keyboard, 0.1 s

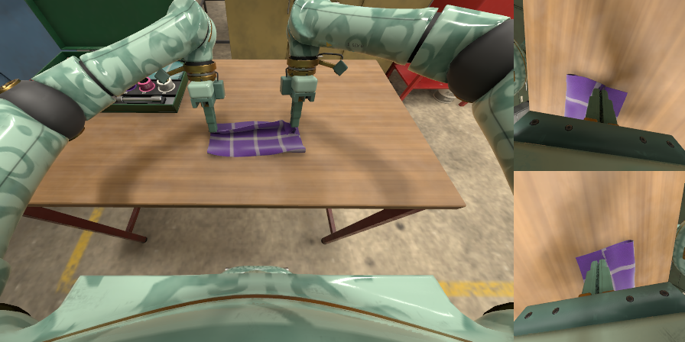R 106 348 357, 2 95 -32, 6 -33 -94, 2. L -122 351 341, 3 94 -33, -6 33 94, 2. Base. Head 0 60. Camera 383, 0 87 50, 100 0 0

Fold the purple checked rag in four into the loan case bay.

R> f1 w1 z3 L> f1 w1 z2
